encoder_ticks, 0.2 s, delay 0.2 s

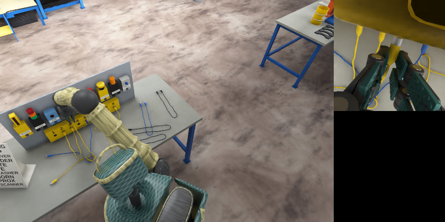R joints 143 -2 -15 93 12 -49 11, 805 -344 200, 5 -3 -100, -49 -87 0, 14. Torso joints 555. Base. Camera -204 239 1433, 27 -59 -76, -90 -43 1
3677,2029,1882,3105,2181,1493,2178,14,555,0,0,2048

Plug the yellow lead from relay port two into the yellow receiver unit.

3675,2027,1877,3100,2180,1519,2179,8,555,0,0,2048
